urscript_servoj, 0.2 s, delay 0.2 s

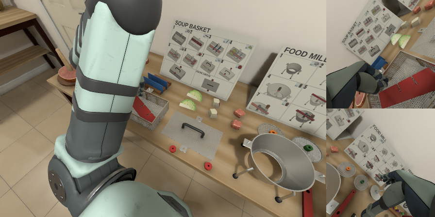R joints 170 36 22 107 44 -22 -30, 501 -288 258, 0 0 -100, 100 0 0, 81, tips 13 -10 103, 18 89 104, 3 89 105, -11 90 102. L joints 146 -6 -67 136 -61 2 -34, 375 377 118, 0 1 -100, -100 -4 0, 0, tips 12 -36 103, 19 -41 105, 5 -42 105, -8 -36 47. Torso joints 680. Base. Head 38 52. Camera 112 45 546, 48 37 -79, 61 -79 0
servoj([2.9679, 0.6213, 0.3921, 1.8666, 0.7732, -0.3876, -0.5281]) # right
rq_move(0) # right
set_thumb([0.013, -0.010, 0.103]) # right
set_index([0.018, 0.089, 0.104]) # right
set_middle([0.003, 0.089, 0.105]) # right
set_ring([-0.011, 0.090, 0.102]) # right
servoj([2.5468, -0.0991, -1.1748, 2.3694, -1.0674, 0.0359, -0.6008]) # left
rq_move(255) # left
set_thumb([0.012, -0.036, 0.103]) # left
set_index([0.019, -0.041, 0.105]) # left
set_middle([0.005, -0.042, 0.105]) # left
set_ring([-0.008, -0.036, 0.047]) # left
set_torso([0.680])
set_base([0.000, 0.000, 0.0000])
set_head([0.6576, 0.9117])

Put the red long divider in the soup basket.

servoj([2.9687, 0.6212, 0.3924, 1.8675, 0.7736, -0.3875, -0.5276]) # right
servoj([2.4532, -0.0656, -1.0944, 2.2121, -1.0720, -0.1007, -0.6746]) # left
rq_move(178) # left
set_thumb([0.012, -0.020, 0.105]) # left
set_index([0.021, -0.057, 0.106]) # left
set_middle([0.007, -0.059, 0.105]) # left
set_ring([-0.008, -0.033, 0.056]) # left
set_base([0.000, 0.000, -0.0002])
